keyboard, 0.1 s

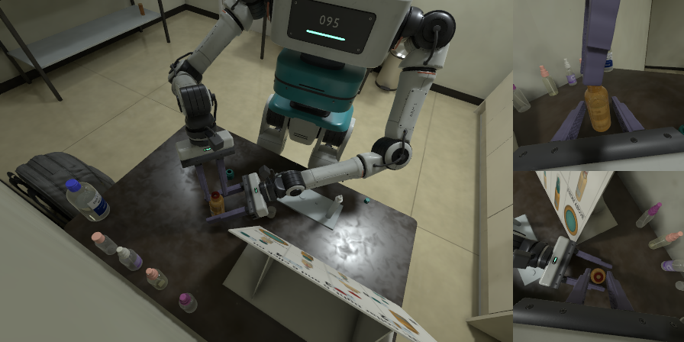R -77 571 359, 13 95 -28, -92 1 -40, 37. L -100 660 356, -93 31 -19, -20 0 98, 64. Base. Camera 695, 5 79 61, 100 -6 0

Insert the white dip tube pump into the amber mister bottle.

-
